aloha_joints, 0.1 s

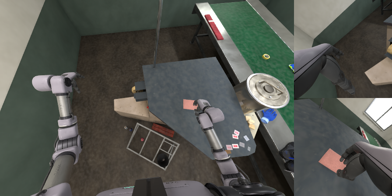R joints -19 29 112 12 -57 27, 398 -412 1075, 0 0 -100, 98 -20 0, 26, tips 15 26 124, 22 68 126, 5 67 125, -13 68 122, -32 68 110. L joints 26 26 93 25 -82 1, 594 424 1237, 0 0 -100, -100 0 0, 96, tips 15 12 123, 26 -105 124, 5 -106 125, -16 -106 122, -40 -102 103. Torso joints 746. Base. Camera 216 -5 1834, 36 -3 -93, -9 -100 0
[0.458, 0.446, 1.628, 0.441, -1.437, 0.024, 1.00, 0.015, 0.012, 0.123, 0.026, -0.105, 0.124, 0.005, -0.106, 0.125, -0.016, -0.106, 0.122, -0.040, -0.102, 0.103, -0.324, 0.505, 1.956, 0.206, -0.993, 0.466, 0.27, 0.015, 0.026, 0.124, 0.022, 0.068, 0.126, 0.005, 0.067, 0.125, -0.013, 0.068, 0.122, -0.032, 0.068, 0.110, 0.746, 0.000, 0.000, 0.000]

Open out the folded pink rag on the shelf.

[0.453, 0.450, 1.632, 0.446, -1.434, 0.026, 1.00, 0.015, 0.012, 0.123, 0.026, -0.105, 0.124, 0.005, -0.106, 0.125, -0.016, -0.106, 0.122, -0.040, -0.102, 0.103, -0.325, 0.502, 1.957, 0.202, -0.995, 0.465, 0.27, 0.015, 0.026, 0.124, 0.022, 0.067, 0.126, 0.005, 0.067, 0.125, -0.013, 0.068, 0.122, -0.032, 0.068, 0.110, 0.746, 0.005, -0.001, -0.009]
